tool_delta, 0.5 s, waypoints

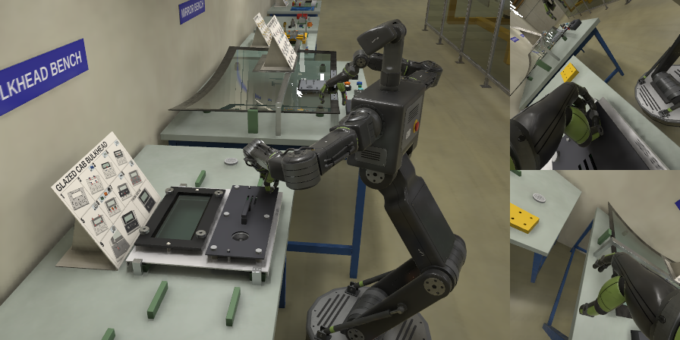R 343 648 2055, 0 100 0, -93 0 37, 81, tips 15 -1 125, 24 94 126, 7 95 125, -10 40 66, -21 40 59. L 51 780 1460, 1 100 3, -39 4 -92, 5, tips 17 -32 106, 19 -59 108, 7 -45 63, -10 -43 56, -22 -42 51. Base. Camera 846, -1 43 90, 100 1 0

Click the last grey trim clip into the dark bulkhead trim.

R499501501500500500499t500499500m500500500r500500500l500500500 L499500498500500500495t501495498i500506497m500500500r500500500l500500500 B500500500
